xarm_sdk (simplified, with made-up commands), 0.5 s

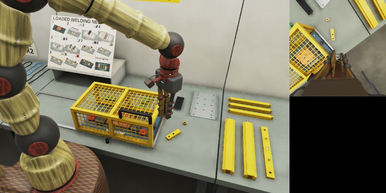R 301 -359 1027, 1 2 -100, -65 -76 -2, 15. Camera -364 -461 1603, 77 22 -60, 25 -97 -2
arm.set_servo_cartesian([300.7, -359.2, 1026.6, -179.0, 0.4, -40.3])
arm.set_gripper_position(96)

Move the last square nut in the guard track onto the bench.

arm.set_servo_cartesian([298.9, -382.0, 895.8, -179.9, -0.1, -40.3])
arm.set_gripper_position(53)
